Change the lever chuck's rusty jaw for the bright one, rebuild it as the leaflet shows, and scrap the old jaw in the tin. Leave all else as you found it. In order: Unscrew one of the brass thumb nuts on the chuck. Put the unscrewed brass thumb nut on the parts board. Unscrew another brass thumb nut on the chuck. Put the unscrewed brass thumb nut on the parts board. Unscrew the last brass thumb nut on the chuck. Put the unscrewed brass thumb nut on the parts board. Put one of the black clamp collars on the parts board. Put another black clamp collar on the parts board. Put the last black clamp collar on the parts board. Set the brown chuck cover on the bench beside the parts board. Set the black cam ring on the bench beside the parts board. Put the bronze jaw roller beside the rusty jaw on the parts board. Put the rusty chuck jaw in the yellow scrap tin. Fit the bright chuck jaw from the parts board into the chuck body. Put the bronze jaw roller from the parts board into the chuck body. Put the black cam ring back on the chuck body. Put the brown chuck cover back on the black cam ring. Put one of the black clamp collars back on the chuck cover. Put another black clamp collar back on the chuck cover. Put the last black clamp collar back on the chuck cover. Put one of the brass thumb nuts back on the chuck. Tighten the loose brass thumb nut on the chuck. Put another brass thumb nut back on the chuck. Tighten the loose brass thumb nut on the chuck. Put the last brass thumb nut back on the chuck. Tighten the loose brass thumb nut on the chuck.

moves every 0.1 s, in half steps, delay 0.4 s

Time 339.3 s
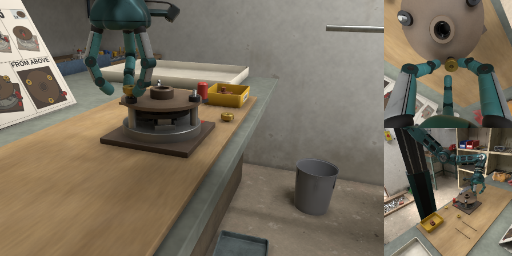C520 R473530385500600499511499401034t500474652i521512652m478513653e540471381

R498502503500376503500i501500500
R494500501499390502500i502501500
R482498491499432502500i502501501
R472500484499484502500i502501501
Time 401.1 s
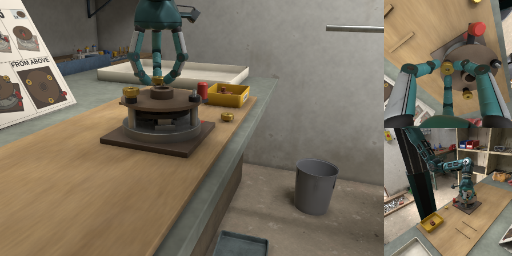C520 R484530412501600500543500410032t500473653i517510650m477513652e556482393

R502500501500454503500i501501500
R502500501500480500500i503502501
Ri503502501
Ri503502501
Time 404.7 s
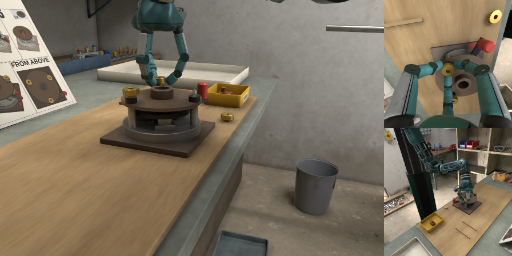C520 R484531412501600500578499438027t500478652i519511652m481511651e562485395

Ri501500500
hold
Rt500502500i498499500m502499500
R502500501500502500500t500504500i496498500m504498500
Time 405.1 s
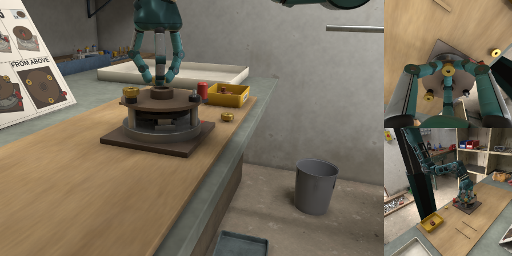C520 R483531412500600501594500467028t500477653i519511652m480511652e564485396

R501500498m504497500
R501500498500504500500t500504500i500500501m501500500
R501500498498510499500t500503498i494497497m506497497
R501500498498538499500t500507496i488493494m511494494
R501502498501570498500t500511495i485491492m515492492
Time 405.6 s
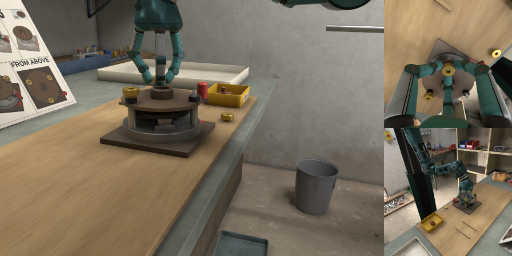C520 R484531412499600500594501466025t500479652i518510653m481511653e565486396

R501500498501598498500t500512495
R501498498500616500500i485491492m515491492
R500498500500624500500
R500498500501624498500
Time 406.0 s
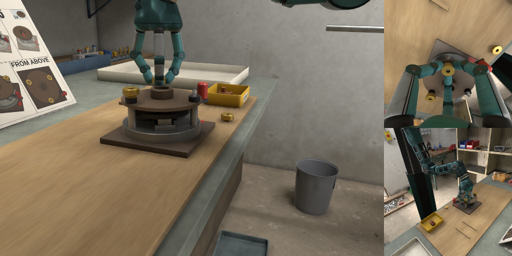C520 R484531412500600499587500450023t500480652i517510652m483510652e563485395

R498498499501624498500
R498498499501618498500
R500498500501576498500
hold
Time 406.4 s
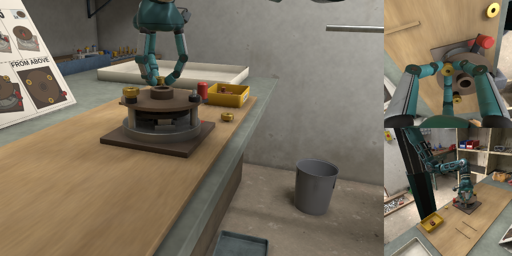C520 R484531412500600499524499403022t500480652i516509652m484509652e552480393

R501498498500504500500t500510495i488492493m511493494
Rt500509496i490493494m510494495
Rt500510495i488492493m512493494
R500498500t500508496i490494495m510494495
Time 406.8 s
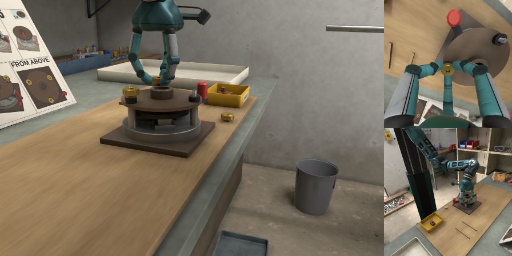C520 R484531412500600501459501409022t500480652i516509652m484509652e543474393

R500498500500498500500t500503499i497498499m503498499
R500498500500490500500t500499500i501500500m499500500
R501498498499464502500t500499500m499501500
R501500498497432500500t500498500i501501500m498501500
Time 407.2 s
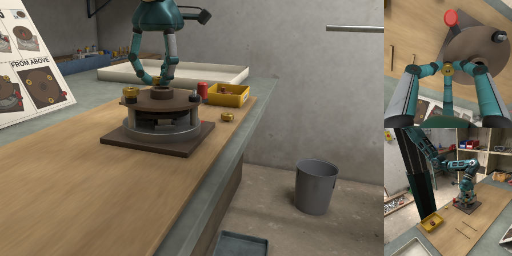C520 R484531412500600501459501409022t500480652i516509652m483510652e543474393

R502500501500406500500
R502500501502400501500
R502500501502432501500
R502500501500472500500i501501500
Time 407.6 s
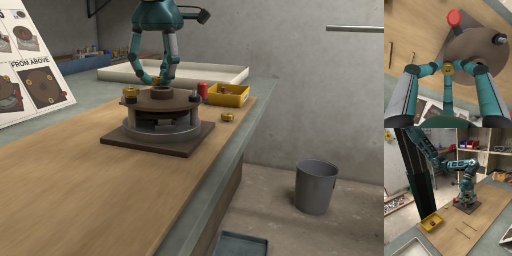C520 R484531412500600500475500403026t500478652i518510652m482510652e547477393

Rm499500500
R500500500500500500500
Rt500499500i501501500m499501500
R500500500t500502500i498499500m502499500
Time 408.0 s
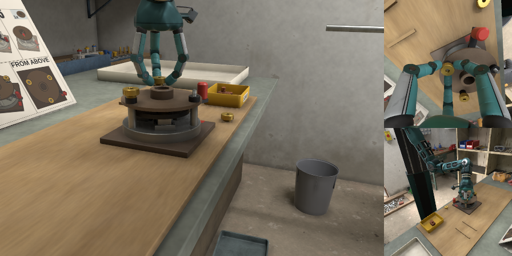C520 R484531412500600500531500405028t500477652i519511652m481511652e555481393

R500500500500502500500t500504500i496498500m504498500
hold
R500500500500504500500t500499500i495497500m504498500
R500500500500510500500t500503499i495497498m504498498
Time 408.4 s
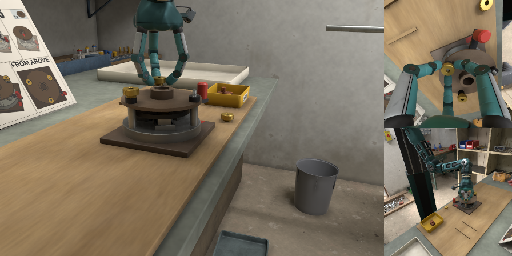C520 R484531412500600500531500405029t500477652i520511652m480512652e555481393

R500500500500536500500t500508496i490494494m510494494
R500500500500566500500t500513494i485491491m516491491
R498500499500592500500t500513494i485491491
R500500500500600500500
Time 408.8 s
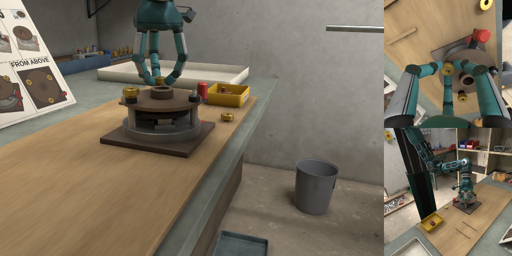C520 R484531412500600500529500404025t500478652i517510653m482510653e554481393

R500498500501570498500
R500498500501530498500m515491492
hold
hold
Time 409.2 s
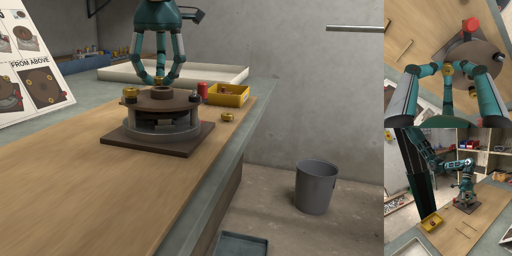C520 R484531412500600500480500402022t500480652i516509652m484509652e545475393

hold
hold
hold
R498498499
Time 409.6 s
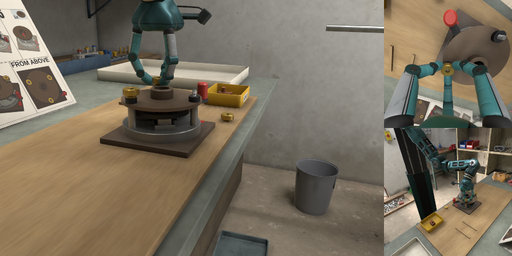C520 R484531412500600501459501409022t500480652i516509652m483510652e542474393

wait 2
Rt500509496i489493494m511493494
R499496502t500503499i496498498m504497498
Rt500499500i501500500m499500500
Rt500499500m499501500
R500498500t500498500i501501500m498501500
Rt500498500i501501500m498501500
Rt500496500i505503500m495503500
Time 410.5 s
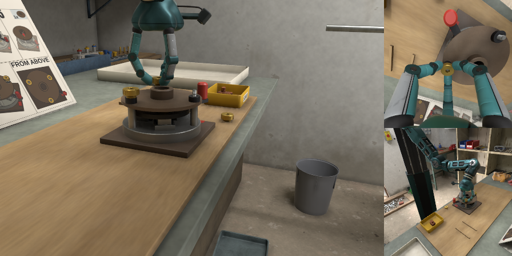C520 R484531412500600500459501409023t500479652i517510652m483510652e542474393

hold
hold
Rt500499500i502501500m498501500
hold
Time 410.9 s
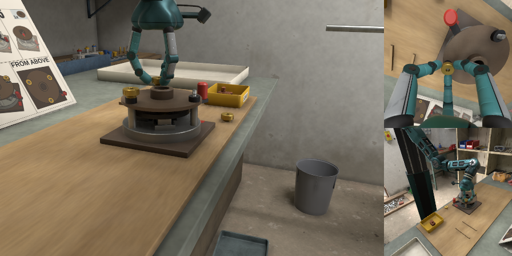C520 R484530412500600500459501409030t500475652i519511652m480511652e542473393

hold
R500498500
R500490500
R500482500
R500474500500494500500
R502470501500486500500
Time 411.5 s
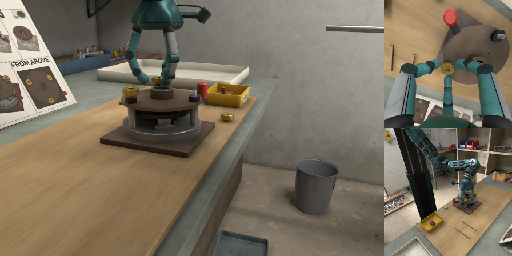C520 R484530412500600500459501409037t500473652i523513652m477513652e542473393

R512464504500478500500
R526464505500474500500
R547470511500472500500
R564480515500472500500
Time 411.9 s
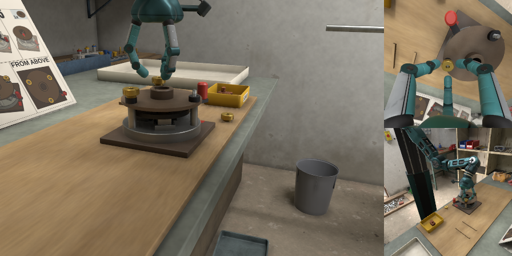C520 R484526412500600500463500407037t500473652i523513652m477514652e543474393

R572490517498474499500
R575496517498474499500
R575502517500470500500
R574510518501464498500
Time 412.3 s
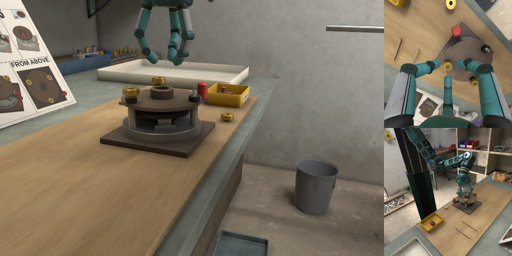C520 R494519414500600500484500401037t500473652i523513652m477514652e552480393

R571524516501462498500
R564536515500462500500
R553550513500460500500
R542560511500460500500
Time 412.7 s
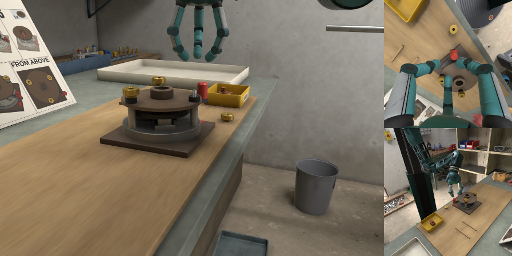C520 R507520417500600500503500400037t500473652i523513652m477514652e569487394

R530568507500462500500
R519568504500466500500
R510562500502470501500
R504552501502476501500
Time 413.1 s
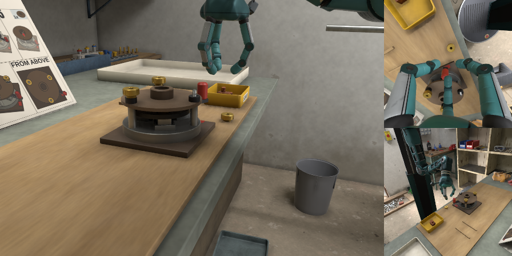C520 R518529420500600500531500405037t500473652i523513652m477514652e586490393

R502540501
R502526501499496502500
R500514500
hold
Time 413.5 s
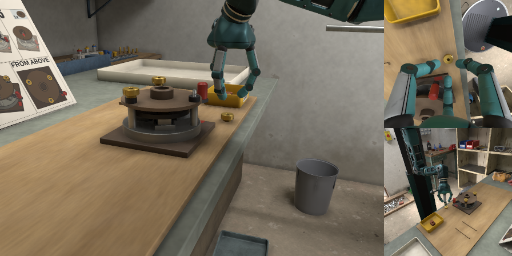C520 R521543421501600500552500414037t500473652i523513652m477514652e594491391

R497502500
hold
hold
R500498500
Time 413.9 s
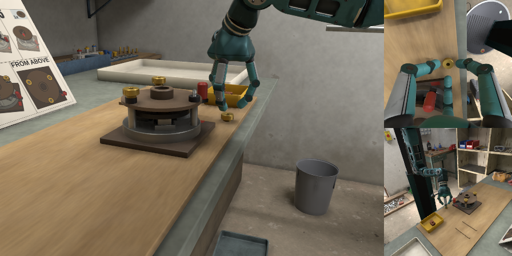C520 R521546421500600500552500415037t500473652i523513652m477514652e595491391

hold
hold
R501510498
R501518498
R501524498
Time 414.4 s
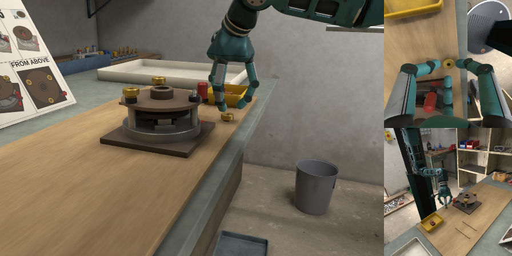C520 R521545421500600500552500415037t500473652i523513652m477514652e595491391

R501526498
R501522498
R501516498
R500508500
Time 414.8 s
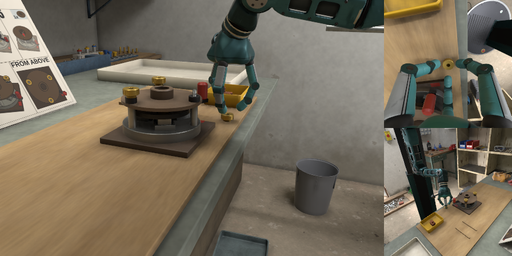C520 R521548421500600500552500415037t500473652i523513652m477514652e595491391

R500504500
hold
hold
Rt500502500i498499500m502499500
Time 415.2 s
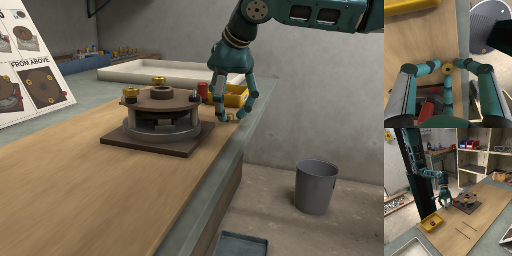C520 R521552420500600500552500415037t500473652i523513652m477514652e595491391

Rt500504500i496498500m504498500
Rt500504500i496498500
Rt500504500i496498500m504498500
Rt500504500i496498500m504498500
Rt500504500i496498500m504498500
Rt500499500i498499500m504498500
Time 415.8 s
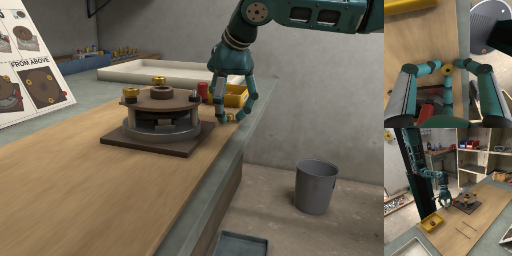C520 R521552420500600500552500415032t500476652i521512652m479512652e595491391

Rt500501500m501500500
Rt500505498i493496497m505497497
Rt500510496i488493494m510494495
Rt500512495i485491492m513492493
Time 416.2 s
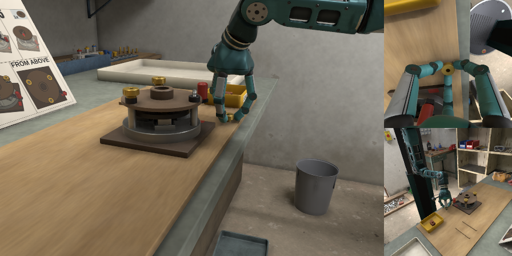C520 R521552420500600500552500415025t500478653i518511653m483510653e595491391

hold
Ri486492493
hold
hold
R500494500
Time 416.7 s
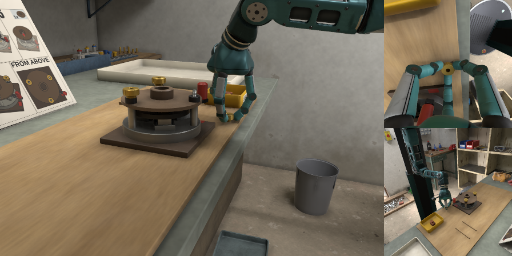C520 R521552420500600500552500415022t500480652i517510652m484509652e595491391

R500486500
R500480500
R500474500501498498500
R500466500500492500500
R498456499500486500500
R498442496500476500500
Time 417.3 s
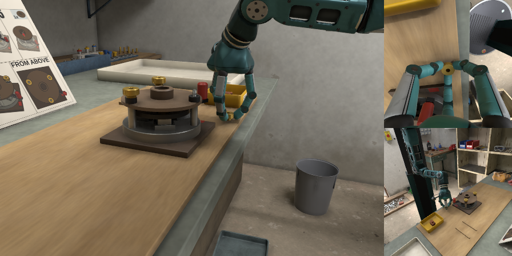C520 R521550420500600500552500415022t500480652i517510652m484509652e595491391

R496430492500468500500
R491426488500464500500
R486428482500464500500
R479434472500464500500
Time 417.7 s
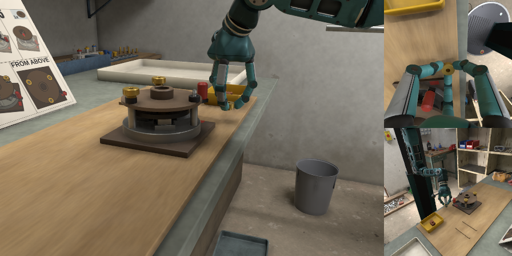C520 R521543420500600500558500418022t500480652i517510652m484509652e596491391

R473442462498464499500
R468456453498464499500
R463470447498464499500i487491493m511493494
R458484443500464500500i487491493m511493494
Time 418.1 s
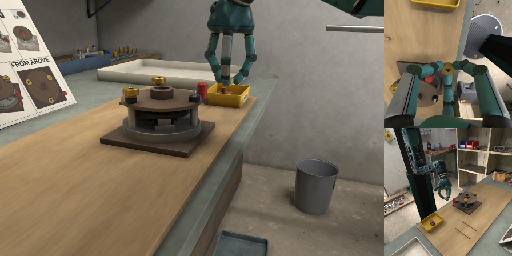C520 R519528417500600501576501435022t500480652i517510652m484509652e593491392

R455494441500464500500i487491493m511493494
R457500440500466500500i487491493m511493494
R465506443497468500500i487491493m511493494
R471510453497478500500i487491492m511493494
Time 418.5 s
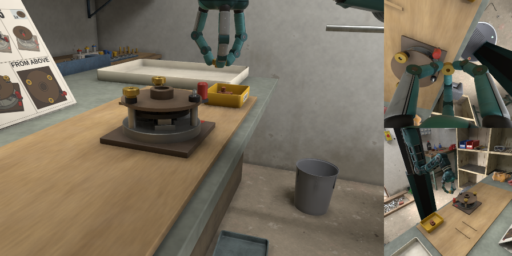C520 R511520406500600500592500460022t500480652i517510652m484509652e586491392

R478512463499486502500i487491492m511493494
R485512476499492502500i487491493m511493494
R494512488500492500500i487491493m511493494
R496508495i487491493m511493494
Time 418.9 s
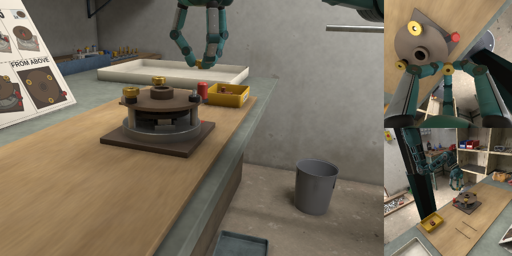C520 R504520395500600500598500480022t500480652i517510652m484509652e581490391

R500504497i487491493m511493494
Ri488490493m511493494
Ri488490493m511493494
Ri488490493m511493494
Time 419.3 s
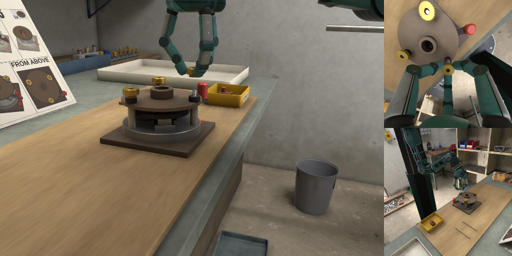C520 R501523391500600501599500486022t500480652i517510652m484509652e580490391

Ri488490493m511493494
Ri488490493m511493494
Ri488490493m511493494
Ri488490493m511493494
R501504498i488490493m511493494
R501508498t500511495i488490493m511493494
R503510500i488490493m511493494
R503510500i488490493m511493494
R503510500i488490493m511493494
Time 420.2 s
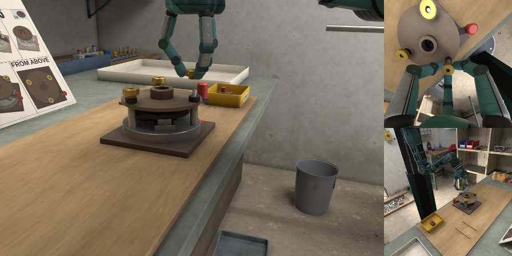C520 R501523391500600500599500486022t500480652i517510652m484509652e580490391

R503510500i488490493m511493494
R501510498i488490493m511493494
R501512498i488490493m511493494
R500510500i488490493m511493494
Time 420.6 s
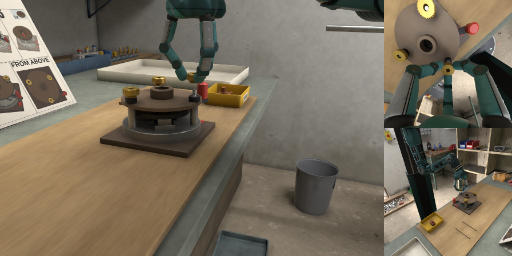C520 R502526391500600500599500486022t500480652i517510652m484509652e581490391

R500508500i488490493m511492494
R500506500i488490493m511492494
R501506498i488490493m510492494
R501508498i488489493m510492494
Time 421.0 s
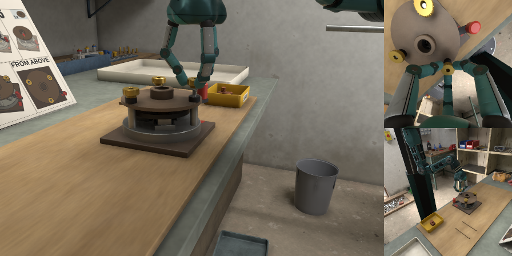C520 R502528390500600500599500486022t500480652i517510652m484509652e582490391

R500508500i488489494m510492495
Ri489489494m510492495
Ri488489493m510492494
Ri488489493m510492494
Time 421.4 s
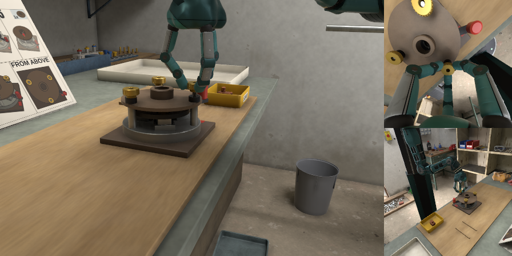C520 R502529390500600500599500486022t500480652i517510652m484509652e583490391

Ri488489493m510492494
R500502500500506500500i488489493m510492495
R500502500500530500500i488489493m510493495
R500502500500560500500i488489493m510493495
R500504500498588499500i488489493m510492495
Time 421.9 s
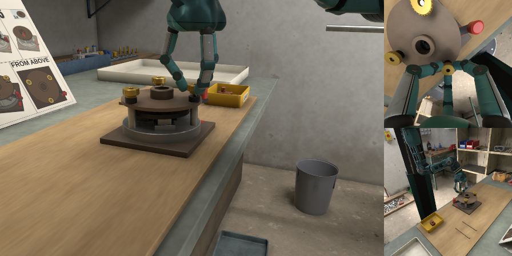C520 R502530390500600500599500486022t500480652i517510652m484509652e583490391

R500504500500602500500i488489493m510493495
R500502500500610500500i489489493m510493495
R500502500501612498500i489489493m510492494
R500504500501612498500i489489493m510492494
